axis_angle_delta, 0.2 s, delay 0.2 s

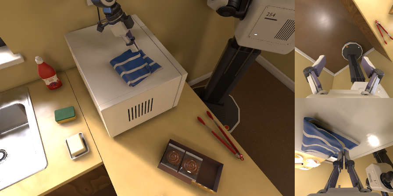R 487 -606 339, -2 46 -89, -100 -3 0, 3. L 564 247 400, 0 0 -100, 0 -100 0, 96. Camera 1034 -418 844, -54 -12 -84, -27 96 4

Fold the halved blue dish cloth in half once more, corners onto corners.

right position: -2.9 1.1 -1.0; rotation: 0.01 -0.01 -1.00 3.0; gripper: 0.3
left position: -0.1 0.0 0.0; rotation: -0.46 -0.89 0.06 0.1
